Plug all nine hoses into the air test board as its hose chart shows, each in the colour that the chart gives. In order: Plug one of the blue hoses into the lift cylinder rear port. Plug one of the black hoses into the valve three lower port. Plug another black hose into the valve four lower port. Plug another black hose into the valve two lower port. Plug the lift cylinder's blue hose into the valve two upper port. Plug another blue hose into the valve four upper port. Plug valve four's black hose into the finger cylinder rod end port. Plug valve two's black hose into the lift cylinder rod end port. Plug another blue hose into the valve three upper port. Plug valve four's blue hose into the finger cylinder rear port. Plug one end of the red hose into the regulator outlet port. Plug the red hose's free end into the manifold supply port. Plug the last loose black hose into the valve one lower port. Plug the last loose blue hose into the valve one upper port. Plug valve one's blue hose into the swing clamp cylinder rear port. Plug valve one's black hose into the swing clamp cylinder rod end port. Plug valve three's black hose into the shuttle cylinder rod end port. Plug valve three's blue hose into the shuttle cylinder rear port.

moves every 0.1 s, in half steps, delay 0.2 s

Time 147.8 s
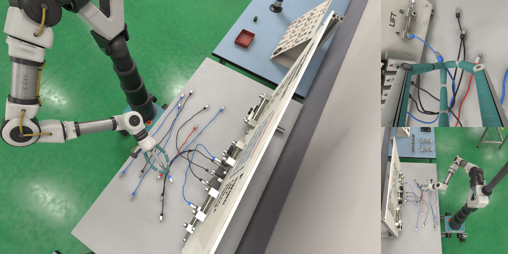C567 R471735292550563440463578550000t500496697i504503698m494501698e356652313

R513470496494454497500
R527470498494462497500
R542470500496470499500
R566468505
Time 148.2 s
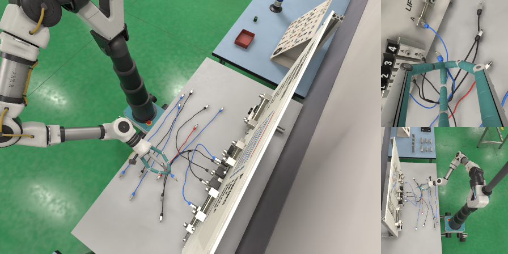C567 R473730292565559453452581535000t500496697i504503698m494501698e350643310

R580470505
R586476506
R581484502
R571494500
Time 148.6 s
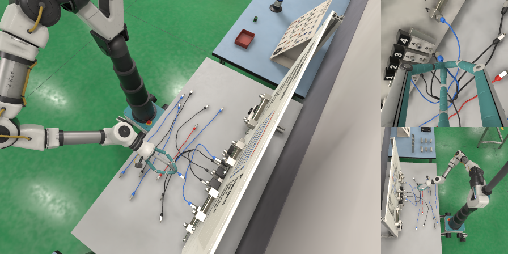C567 R483726292571558461449581528000t500496697i504503698m494501698e353642308

R561500499
R547502499
R534502501
hold
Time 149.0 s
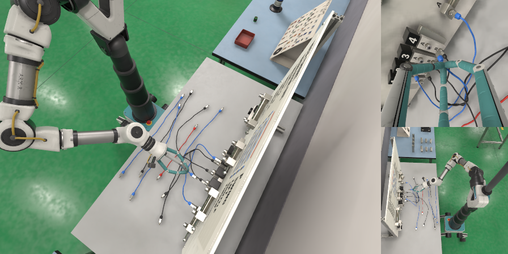C567 R495724292571558461448581528000t500496697i504503698m494501698e362646307

R508498503
R504496503
R502496502
hold
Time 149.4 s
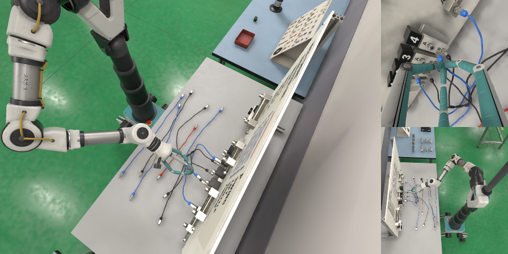C567 R499725291571558461448581527000t500496697i504503698m494501698e366648308

hold
R506494499
R515490496
R521490493
R522490491500498498500
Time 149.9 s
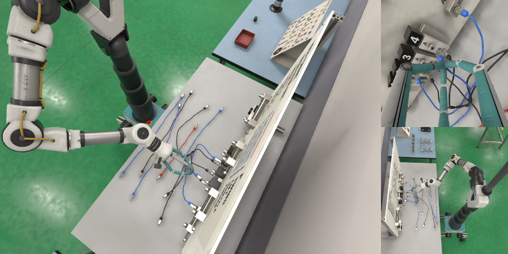C567 R500725291571558461448581527000t500496697i504503698m494501698e366648307

R518494490498496498500
R514496488497494493500
R510500487493490491500
R504504488494486489500
